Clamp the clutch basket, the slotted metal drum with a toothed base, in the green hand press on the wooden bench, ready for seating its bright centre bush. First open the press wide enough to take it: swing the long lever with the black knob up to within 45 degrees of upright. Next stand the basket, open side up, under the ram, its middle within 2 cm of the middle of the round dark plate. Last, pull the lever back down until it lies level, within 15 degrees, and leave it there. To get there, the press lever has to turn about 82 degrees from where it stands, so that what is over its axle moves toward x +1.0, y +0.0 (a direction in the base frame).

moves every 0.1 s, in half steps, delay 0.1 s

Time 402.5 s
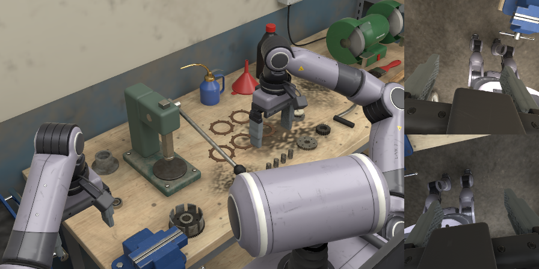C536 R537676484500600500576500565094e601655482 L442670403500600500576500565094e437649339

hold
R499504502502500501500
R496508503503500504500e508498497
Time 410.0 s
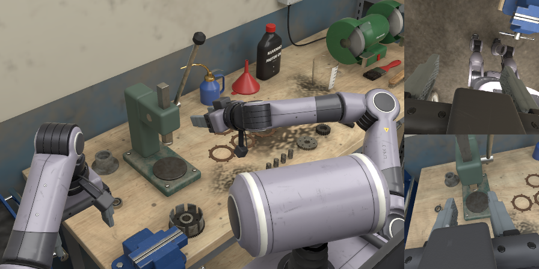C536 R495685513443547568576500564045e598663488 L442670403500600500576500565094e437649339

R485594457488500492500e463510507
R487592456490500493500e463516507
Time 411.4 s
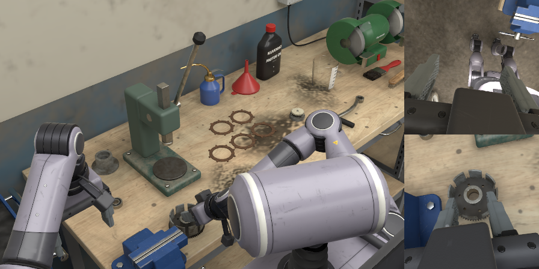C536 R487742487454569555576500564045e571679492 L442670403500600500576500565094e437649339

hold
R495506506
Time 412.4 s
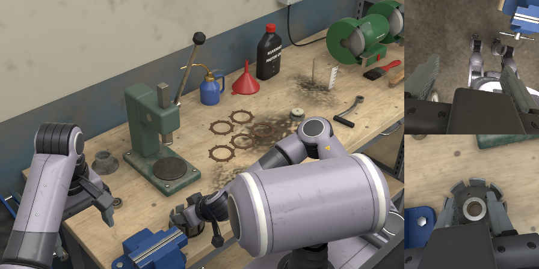C536 R481752494454569555576500565045e567684491 L442670403500600500576500565094e437649339

R495514506
hold
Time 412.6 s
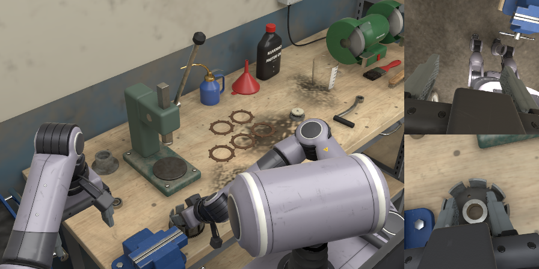C536 R480754495454569555576500564045e566685491 L442670403500600500576500565094e437649339

hold
hold
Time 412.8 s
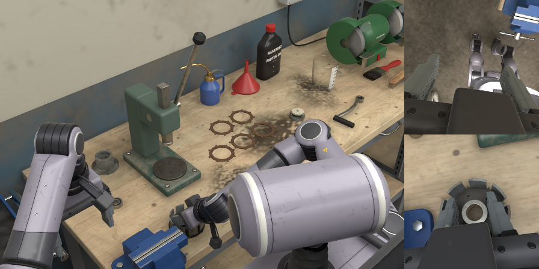C536 R480754495454569555576500565045e565686491 L442670403500600500576500565094e437649339

R500500500500500500478
hold
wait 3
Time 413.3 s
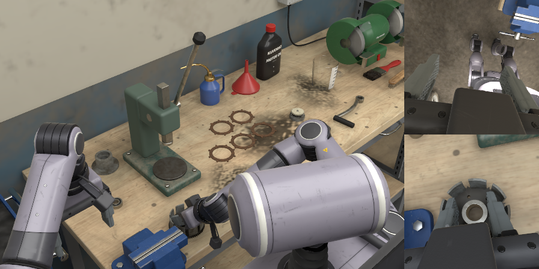C536 R480754495454569555576500565045e565686491 L442670403500600500576500565094e437649339

hold
hold
hold
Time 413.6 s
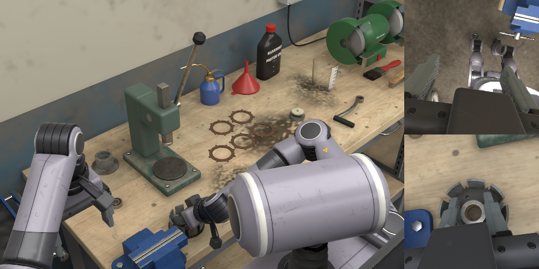C536 R480754495454569555577499564036e565686491 L442670403500600500576500565094e437649339

R497492501
R498480504
R498456508
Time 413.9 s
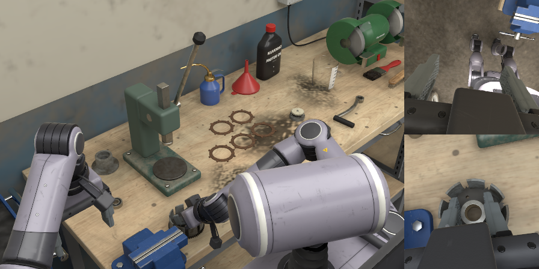C536 R480754495454570555576499564036e565686491 L442670403500600500576500565094e437649339

R502436514
R497432534
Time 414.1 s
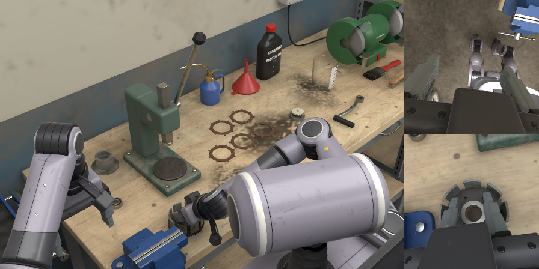C536 R480750496454570555576500565035e567684491 L442670403500600500576500565094e437649339

R489442557
R482468580
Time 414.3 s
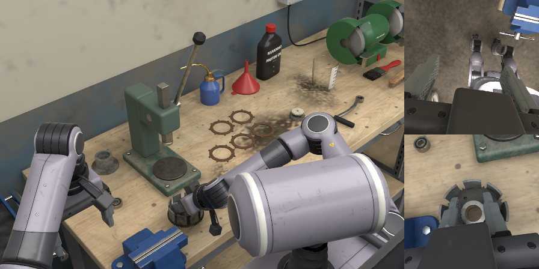C536 R480743499454570555576500565035e569680491 L442670403500600500576500565094e437649339

R478490589
R481500582
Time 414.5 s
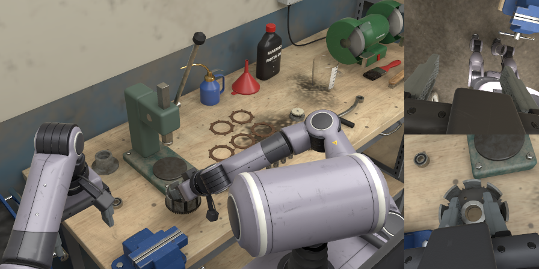C536 R478740508454570555576500565035e570679492 L442670403500600500576500565094e437649339

R484496567
R489496546
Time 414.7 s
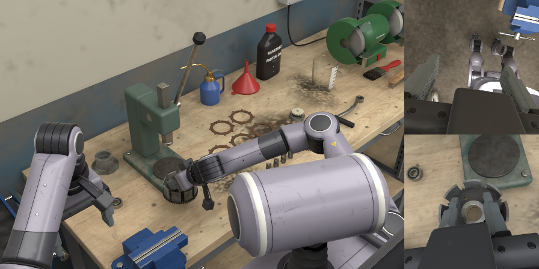C536 R475740518454570555576500564035e570681492 L442670403500600500576500565094e437649339

R493494528
R497494512
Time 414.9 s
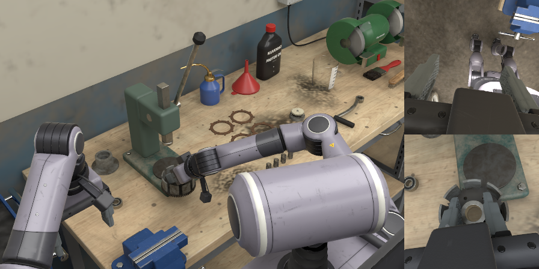C536 R474740523454570555576500564035e569682492 L442670403500600500576500565094e437649339

hold
hold
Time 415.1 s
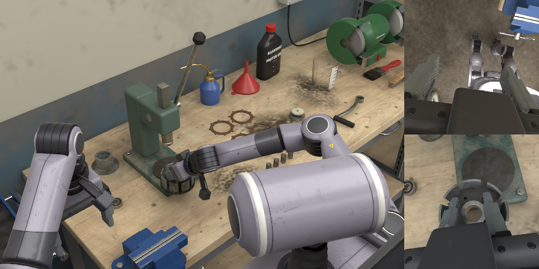C536 R474740525454570555576500564035e569683492 L442670403500600500576500565094e437649339

hold
hold
R499498506
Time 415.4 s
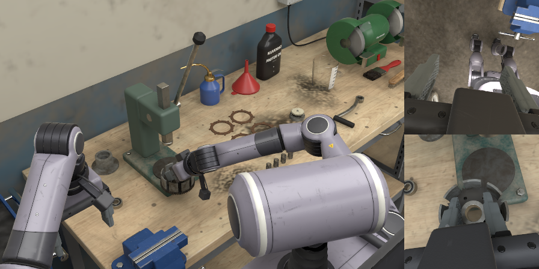C536 R474740525454570555576500565035e569683492 L442670403500600500576500565094e437649339

R497498516
R494498532
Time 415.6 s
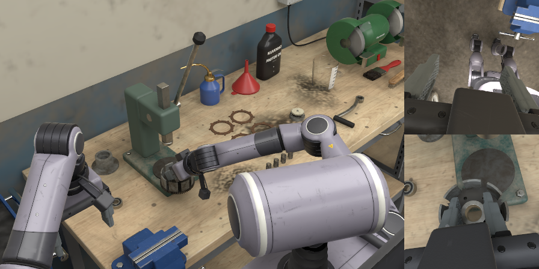C536 R473740526454569555576500565035e568683492 L442670403500600500576500565094e437649339

R494498546
R492498558
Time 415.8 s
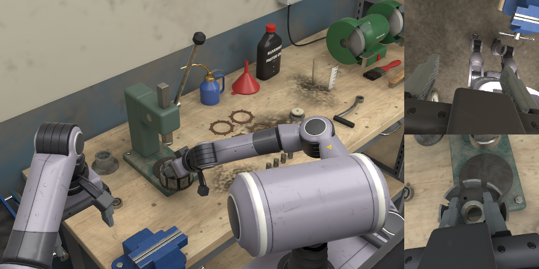C536 R472741531454570555576500564035e567684492 L442670403500600500576500565094e437649339

R491498562
R488502554
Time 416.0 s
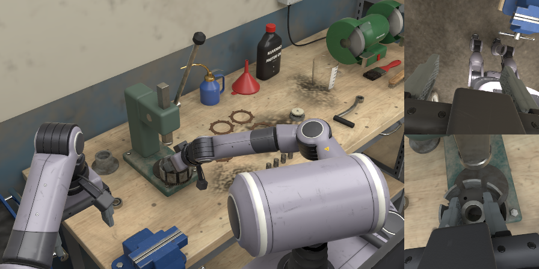C536 R471741538454570555576500565035e566685491 L442670403500600500576500565094e437649339

R485504541
R482506529
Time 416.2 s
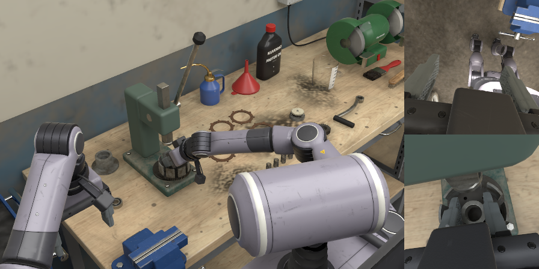C536 R470742543454570555576500565035e563688491 L442670403500600500576500565094e437649339

R483508521
R487510514
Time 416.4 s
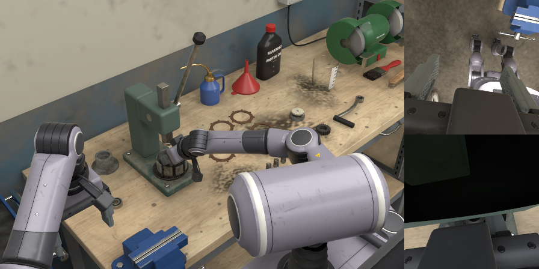C536 R468743547454570555576500565035e560690489 L442670403500600500576500565094e437649339

R494510508500500500514
R498504504500500500509
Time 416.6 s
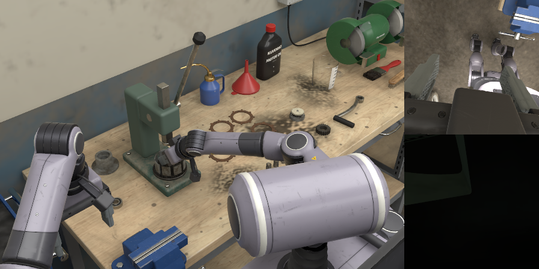C536 R467744548454570555576500565035e557693488 L442670403500600500576500565094e437649339

R500506500
hold
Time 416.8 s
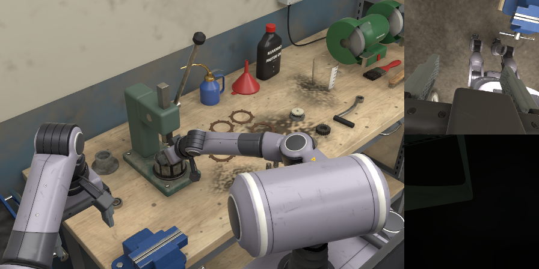C536 R466744548454570555576500565035e556693488 L442670403500600500576500565094e437649339

R500506500
hold
